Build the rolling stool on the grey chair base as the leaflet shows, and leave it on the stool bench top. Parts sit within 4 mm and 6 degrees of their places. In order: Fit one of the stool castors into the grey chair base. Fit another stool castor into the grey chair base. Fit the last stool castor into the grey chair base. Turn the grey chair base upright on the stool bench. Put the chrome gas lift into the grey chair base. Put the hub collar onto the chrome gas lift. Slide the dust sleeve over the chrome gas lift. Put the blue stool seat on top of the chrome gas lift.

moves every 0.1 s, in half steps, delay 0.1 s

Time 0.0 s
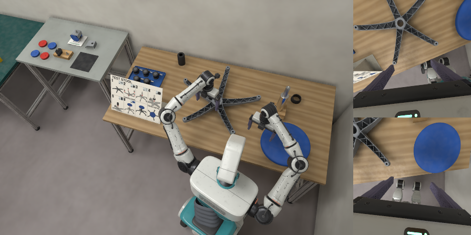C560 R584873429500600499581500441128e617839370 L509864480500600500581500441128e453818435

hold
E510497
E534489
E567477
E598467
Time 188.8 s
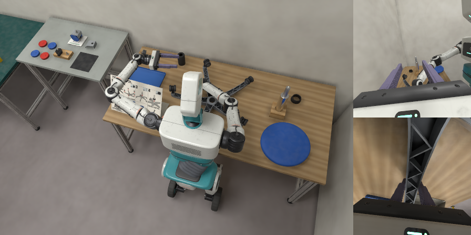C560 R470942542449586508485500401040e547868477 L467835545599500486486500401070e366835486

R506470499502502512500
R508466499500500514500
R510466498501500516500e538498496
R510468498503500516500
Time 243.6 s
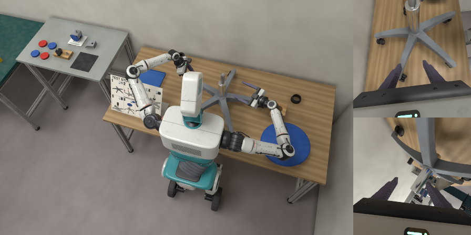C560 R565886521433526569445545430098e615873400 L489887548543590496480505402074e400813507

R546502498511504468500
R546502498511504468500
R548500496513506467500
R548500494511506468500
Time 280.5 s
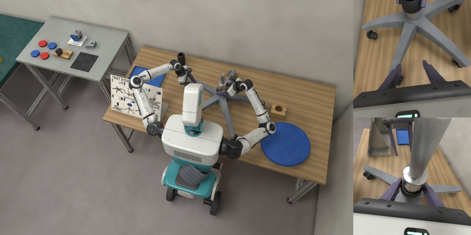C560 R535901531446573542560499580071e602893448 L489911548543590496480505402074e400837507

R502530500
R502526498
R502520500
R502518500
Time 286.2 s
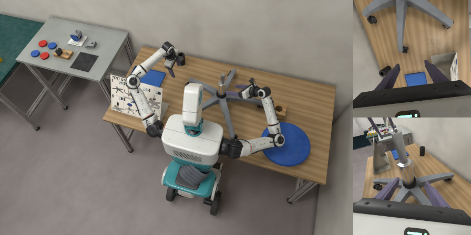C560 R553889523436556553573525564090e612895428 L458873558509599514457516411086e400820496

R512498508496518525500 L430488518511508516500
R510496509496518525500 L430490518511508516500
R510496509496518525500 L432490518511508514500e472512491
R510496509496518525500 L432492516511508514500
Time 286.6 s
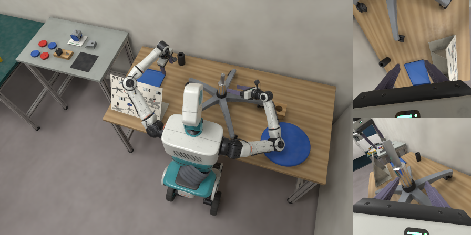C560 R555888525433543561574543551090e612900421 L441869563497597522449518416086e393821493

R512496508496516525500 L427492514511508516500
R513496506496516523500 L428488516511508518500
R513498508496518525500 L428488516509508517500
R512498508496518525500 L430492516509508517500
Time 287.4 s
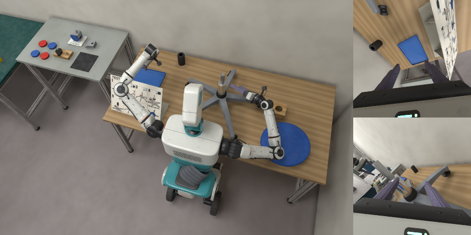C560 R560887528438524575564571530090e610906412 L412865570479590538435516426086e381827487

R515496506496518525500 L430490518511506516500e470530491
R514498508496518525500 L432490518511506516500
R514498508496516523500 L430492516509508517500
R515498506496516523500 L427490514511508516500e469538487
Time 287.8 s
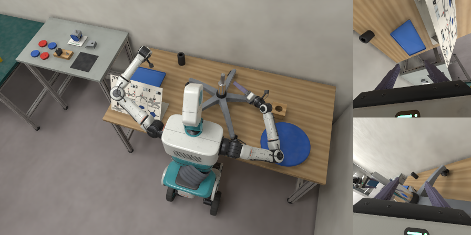C560 R563886530445515582552583520090e609908407 L397863574471584547429514431086e374833485

R515498508496518525500 L430490516511508516500
R516498509496518525500e501498482 L432492518511508516500
R517498507496518525500 L434488515511508516500e475536486
R515498508496518525500 L434490515511508516500
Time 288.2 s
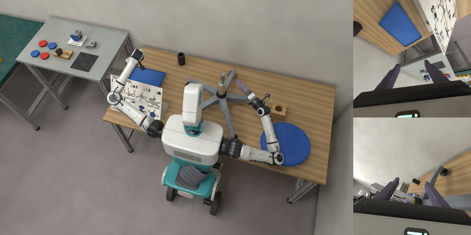C560 R567886531455508589537592511090e609908403 L381861577465576555423510437086e368841481

R514498510496518525500 L430490518511508516500
R516498509496516525500 L430488518511508516500
R517498507496516525500 L434488515511508516500
R515500506496518525500 L440488514509506515500
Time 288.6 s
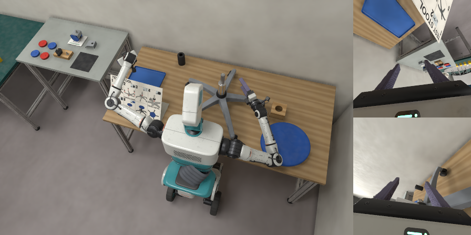C560 R570885533465503594520598504090e607912402 L366859581460566563418505443086e363849478

R513500506495516521500 L449490513508504513500
R513502506497514519500 L461494511508504509500
R509500503498510512500 L477496506505504505500
R504500501499504506500 L488498502
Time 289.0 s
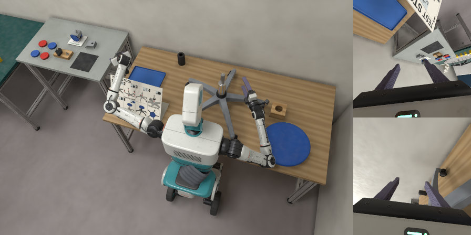C560 R573885535477501597504600500090e599922405 L354856584457558569415501447086e360854475

hold
hold
hold
B496500500
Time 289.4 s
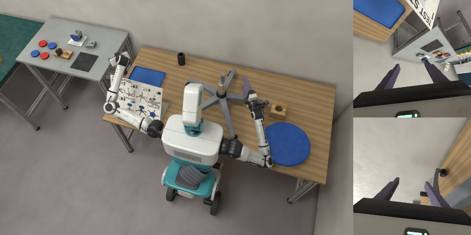C560 R574885535478500598501600500090e597923405 L353856584457557570415500447086e360855475

B486500500
B472500500
B458500500
B448500500
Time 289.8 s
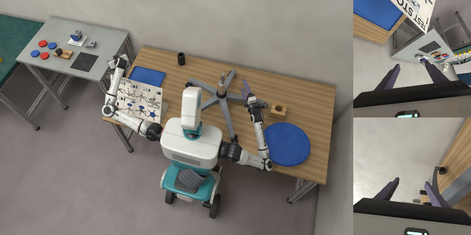C560 R571885527478500598501600500090e595923399 L350857577457557569415500447086e358854469

B443500500
R500500498 B443500500
B446500500
B453500500
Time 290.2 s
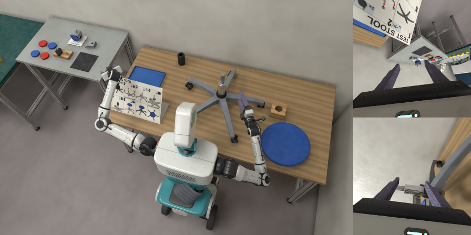C560 R563885503478500598501600500090e588923376 L343856552457557570415500447086e351855446

B464500500
B478500500
B493500499
B501500493
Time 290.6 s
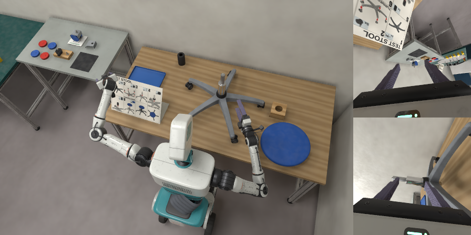C560 R559885489478500598501600500090e582923360 L338856539457557570415501447086e345855430

B502500482
B500500470
R502498498 L502498500 B499500460
B499500450
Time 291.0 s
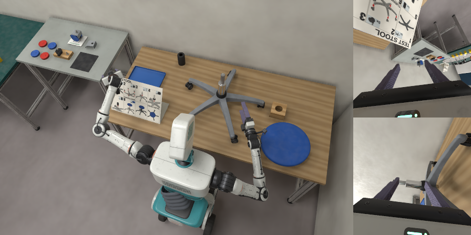C560 R569885482487500599501600500090e582923351 L354856550463557573411500455086e351854440

R502500499 L502500501 B500500442
R501500498500502500500 L504498501 B500500435
B499500429
B499500426
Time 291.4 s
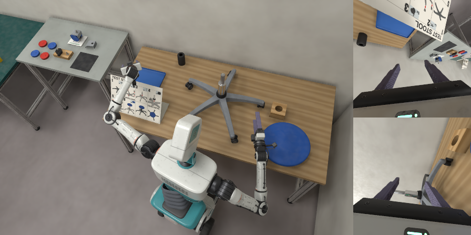C560 R588885463504500600501600500090e578923335 L387856567476557578405500470086e363854456

L500500500 B500500425
B500500425
B500500426
B500500430
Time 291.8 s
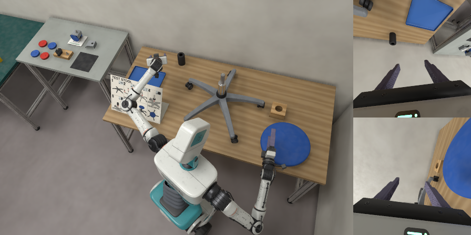C560 R607885432527500596501600499090e568923310 L436856580494557582400500493086e387854478

B500500437
B500500444
B500500452
L497500500 B500500462
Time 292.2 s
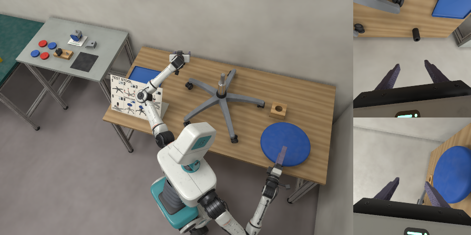C560 R617885402547500588501600499090e552923288 L481856582511557581401500514086e416854494

R500500503 B500500474
L497500500 B500500485
R500500503500498500500 L496500499
hold
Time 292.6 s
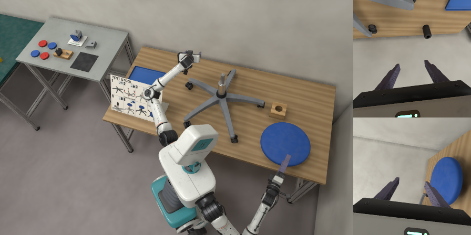C560 R619885394551500586501600499090e548923284 L492856581516557580402500519086e422854496

hold
hold
hold
B502500500
B512500500
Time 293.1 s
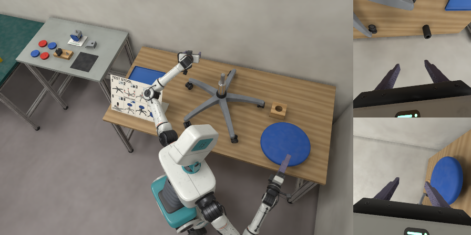C560 R619885395550500586501600499090e548923284 L491856581516557580402500519086e422855496

B527500499
B541500499
B551500499
B555500499
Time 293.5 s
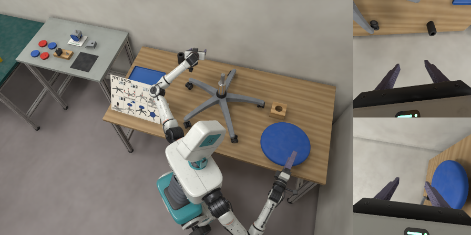C560 R631885401551500586501600499090e557923289 L503856587516557580402500519086e431855501

B553500499
B546500499
B535500499
B520500499
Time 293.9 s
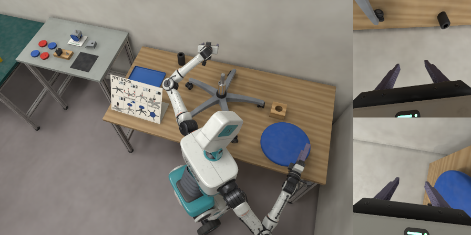C560 R651885411551500586501600499090e577923300 L524856598516557580402500520086e452855513

hold
hold
hold
hold
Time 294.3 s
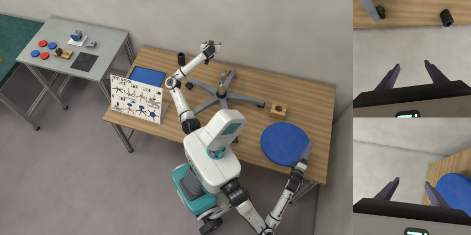C560 R653885412551500586501600499090e582923302 L526856600516557580402500520086e457854515

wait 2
E505497
E525486
E557470
E589453
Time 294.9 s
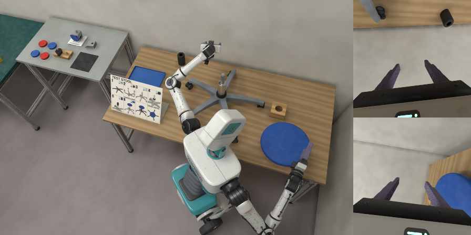C560 R653885412551500586501600499090e581923302 L526856600516557580402500520086e456855515

E612441
E618438
E605445
E576460
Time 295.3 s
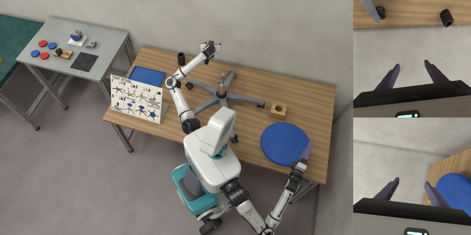C560 R653885413551500586501600499090e581923302 L526856600516557580402500520086e456855515

hold
hold
hold
hold
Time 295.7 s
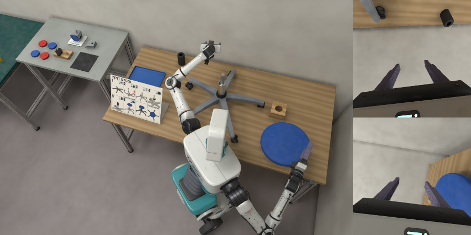C560 R653885412551500586501600499090e581923302 L526856600516557580402500520086e456855515

hold
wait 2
L496504503
L489508508500498500500
L473520520502494500500
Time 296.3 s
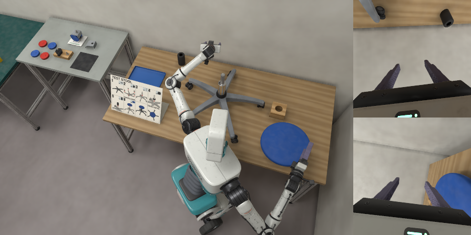C560 R653885412551500586501600499090e581923302 L526857600516557580402500520086e456855515

L457534529504492499500
L448544537504490499500
L443546544504488501500
L442546546504488501500
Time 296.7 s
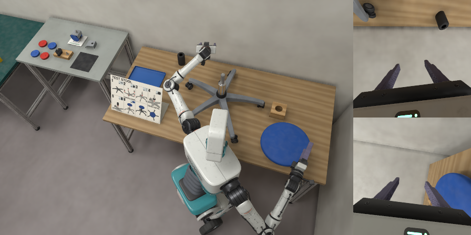C560 R653885413551500586501600499090e581923302 L516864607511555583401500513086e453861514

L440548546504488499500
L438548547504486499500
L440548546504486501500
L440546546504488501500
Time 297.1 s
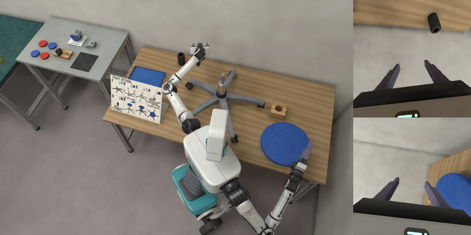C560 R653885412551500586501600499090e582923302 L503875618502553585400500503086e449866513

L440546546504488499500
L437550545504488499500
L437550545504488501500
L440548546506488501500
